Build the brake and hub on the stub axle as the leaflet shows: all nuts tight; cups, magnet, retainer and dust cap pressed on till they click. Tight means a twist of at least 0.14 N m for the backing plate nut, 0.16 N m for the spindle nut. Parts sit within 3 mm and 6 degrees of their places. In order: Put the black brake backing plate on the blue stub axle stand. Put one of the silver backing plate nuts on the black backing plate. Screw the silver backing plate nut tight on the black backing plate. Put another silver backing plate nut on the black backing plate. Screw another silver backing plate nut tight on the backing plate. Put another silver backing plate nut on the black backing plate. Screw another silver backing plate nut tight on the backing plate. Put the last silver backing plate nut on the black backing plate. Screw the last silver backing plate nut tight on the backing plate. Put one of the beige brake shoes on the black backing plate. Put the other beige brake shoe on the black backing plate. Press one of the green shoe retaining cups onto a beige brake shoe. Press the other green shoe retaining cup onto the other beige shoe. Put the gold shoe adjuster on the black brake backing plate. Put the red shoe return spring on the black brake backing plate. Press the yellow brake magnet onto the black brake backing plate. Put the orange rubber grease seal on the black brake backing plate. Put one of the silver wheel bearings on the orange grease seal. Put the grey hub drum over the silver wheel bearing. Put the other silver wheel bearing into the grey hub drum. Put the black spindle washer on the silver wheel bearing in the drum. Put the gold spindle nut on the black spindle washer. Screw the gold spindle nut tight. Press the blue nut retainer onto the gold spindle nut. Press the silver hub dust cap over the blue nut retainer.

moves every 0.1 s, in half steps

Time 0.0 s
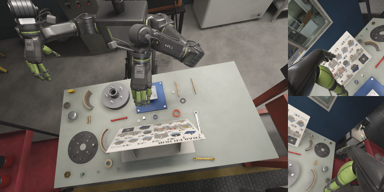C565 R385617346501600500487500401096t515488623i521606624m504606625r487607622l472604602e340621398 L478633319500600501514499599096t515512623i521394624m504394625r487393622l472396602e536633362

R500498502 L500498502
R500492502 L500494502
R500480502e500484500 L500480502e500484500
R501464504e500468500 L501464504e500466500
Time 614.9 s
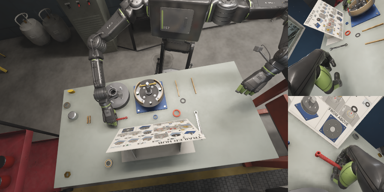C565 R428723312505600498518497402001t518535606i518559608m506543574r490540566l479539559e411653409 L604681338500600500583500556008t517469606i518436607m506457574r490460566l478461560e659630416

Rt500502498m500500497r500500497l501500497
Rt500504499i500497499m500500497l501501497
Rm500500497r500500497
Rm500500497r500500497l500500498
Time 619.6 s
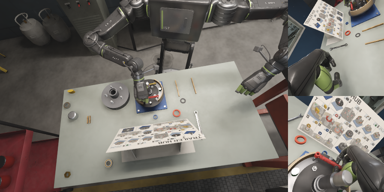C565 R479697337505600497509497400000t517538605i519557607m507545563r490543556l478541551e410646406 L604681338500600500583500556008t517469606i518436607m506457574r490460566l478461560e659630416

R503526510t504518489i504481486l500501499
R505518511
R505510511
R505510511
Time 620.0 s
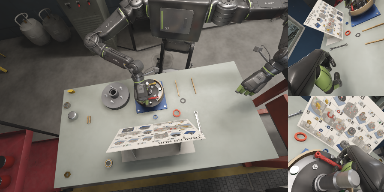C565 R478700337505600500509499400000t518538605i519557607m507545563r490543556l478542551e410647406 L604681338500600500583500556008t517469606i518436607m506457574r490460566l478461560e659630416

hold
hold
hold
R505502511
R505496511
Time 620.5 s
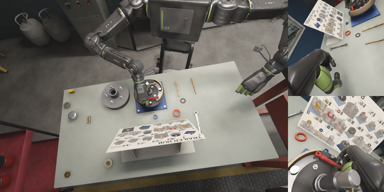C565 R478700337505600500509500400000t518538605i519557607m507545563r490543556l478542551e410647406 L604681338500600500583500556008t517469606i518436607m506457574r490460566l478461560e659630416

R505494511501500502500
R505494511504498501500
hold
hold
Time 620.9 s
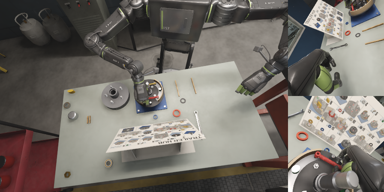C565 R478700337505600504510503401000t518538605i519557607m507545563r490543556l478542551e411646406 L604681338500600500583500556008t517469606i518436607m506457574r490460566l478461560e659630417

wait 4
R504500507
R504504507
R504508507
R504512507
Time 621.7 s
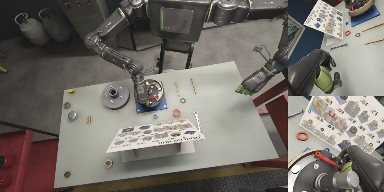C565 R479700337506600504510503401000t518538605i519557607m507545563r490543556l478542551e411647405 L604681338500600500583500556008t517469606i518436607m506457574r490460566l478461560e659630416

R502512508497500505500
R502510508
R502508508
R502504508497500503500
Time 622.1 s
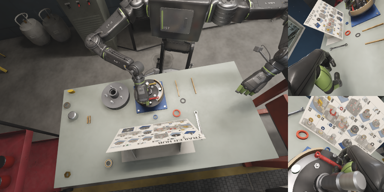C565 R479702337504600504510503401000t518538605i519557607m507545563r490543556l478542551e411648405 L604681338500600500583500556008t517469606i518436607m506457574r490460566l478461560e659630416

hold
hold
Rt502509496i502489494
R500500508t500501500i500499500
R500498506t500498500i499502500
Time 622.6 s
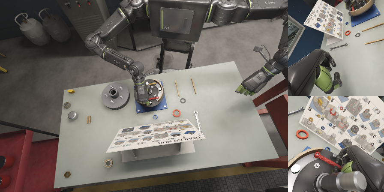C565 R479702337504600504510503401000t518537606i520558608m507545563r490543556l478542551e411648405 L604681338500600500583500556008t517469606i518436607m506457574r490460566l478461560e659630416

R497494505t500496500i499504499
R495480504t500494500i499506499m500499503r500499502l500499501
R493466504t500492501m500499506r500497503l501497503
R492458500496500501500t500492501m500500506r500498506l501498506
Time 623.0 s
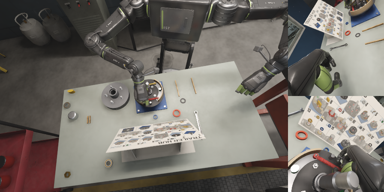C565 R478699337503600503510503401007t518532606i518564607m507544566r490541558l478541552e411646405 L604681338500600500583500556008t517469606i518436607m506457574r490460566l478461560e660630416

R491456498t500493501m500500506r500499504l501499504
R491452498t500499500m500500505e493470498
R496450501t500502500m500500504r500500502l500500502
R499452502
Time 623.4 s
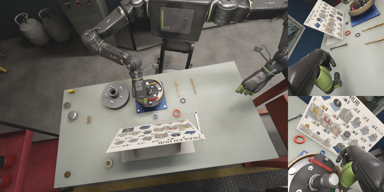C565 R477689337503600502510502400011t518527607i518565607m507544573r490540562l478540556e409641405 L604681338500600500583500556008t517469606i518436607m506457574r490460566l478461560e659630416

R499458502t500502500r500500502
R499474502m500500501r500500502l500500502
R499490502r500500502
Rr500500502
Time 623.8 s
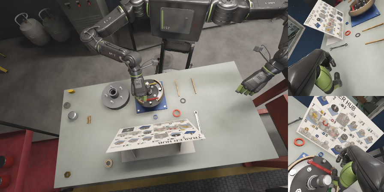C565 R477684337503600502510502400010t518529607i518565607m507544574r490540565l478540559e409638404 L604681338500600500583500556008t517469606i518436607m506457574r490460566l478461560e659630416

Rl501500501
B500499500
B500492500
B500480499
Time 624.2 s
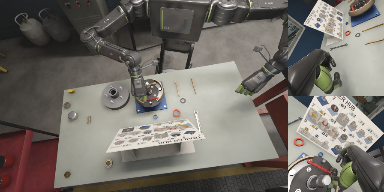C565 R476683337503600502510502401009t518530607i518565607m507544574r490540566l479540560e408638405 L604681338500600500583500556008t517469606i518436607m506457574r490460566l478461560e658630416

B500467499
R485500506 B499455498
R487500506 B499447498
B499443498
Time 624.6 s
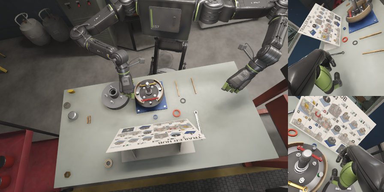C565 R457684343503600502509502400009t518530607i518565607m507544574r490540566l479540560e390638412 L585681343500600500583500555008t517469606i518436607m506457574r490460566l478461560e641630421

B500442498
B500446498
B500454499
B499464499
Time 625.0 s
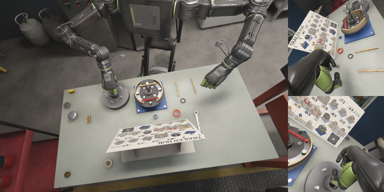C565 R434684349503600502509502400009t518530607i518565607m507544574r490540566l479540560e368638418 L562681349500600500583500555008t517469606i518436607m506457574r490460566l478461560e619630427

B499476499
B500490499
hold
hold
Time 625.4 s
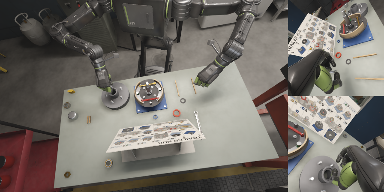C565 R428684352503600502509502400009t518530607i518565607m507544574r490540566l479540560e363638420 L556681351500600500583500555008t517469606i518436607m506457574r490460566l478461560e613630429

hold
hold
hold
hold
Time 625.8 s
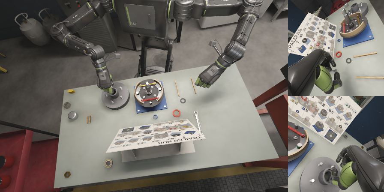C565 R429684351503600502509502400009t518530607i518565607m507544574r490540566l479540560e362638420 L557681351500600500584500555008t517469606i518436607m506457574r490460566l478461560e613630428

hold
L503500501
hold
R495496504
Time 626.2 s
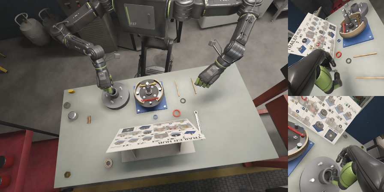C565 R429684351503600502509502400009t518530607i518565607m507544574r490540566l479540560e362638420 L557681351500600500584500555008t517469606i518436607m506457574r490460566l478461560e613630428

R473486508
R446476515t499493500i499506500 L497496503
R414486520498500501500t499490500i499509500
R389504526i499508500
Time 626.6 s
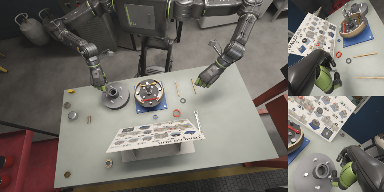C565 R419681353503600502509501400018t517524607i517570607m507544574r490540566l479540560e357636429 L557681351500600500584500555008t517469606i518436607m506457574r490460566l478461560e613630428

R377516528499498503500i499504500
R376518526497498503500
R379520527
R379518527498500501500e485484582
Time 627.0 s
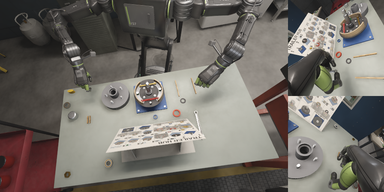C565 R392685358502600500510500400024t517520607i516574607m507544574r490540566l479540560e351635449 L557681351500600500584500555008t517469606i518436607m506457574r490460566l478461560e613630428

R379518527497500503500
R379518527
R377520529499500503500
R379520527
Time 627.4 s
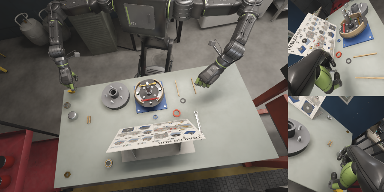C565 R366689363501600499510499400024t517520607i516574607m507544574r490540566l479540560e349633462 L557681351500600500584500555008t517469606i518436607m506457574r490460566l478461560e613630428

R388524524497498503500
R400526522
R428530516
R455534512
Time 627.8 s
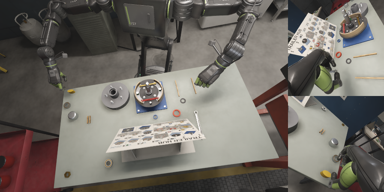C565 R345695367501600497511497401024t517520607i516574607m507544574r490540566l479540560e349634466 L556681351500600500584500555008t517469606i518436607m506457574r490460566l478461560e613630428

R481522506
hold
hold
hold
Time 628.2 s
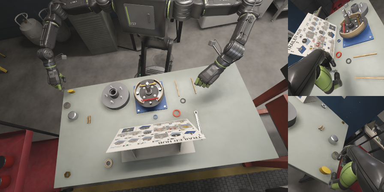C565 R342698368501600497511497401024t517520607i516574607m507544574r490540566l479540560e350635465 L557681351500600500584500555008t517469606i518436607m506457574r490460566l478461560e613630428

R501498502
hold
Rt500498504i500504506m499500504
Rt501490513i501513515m499504523
Rt500479516i503524516m498528543
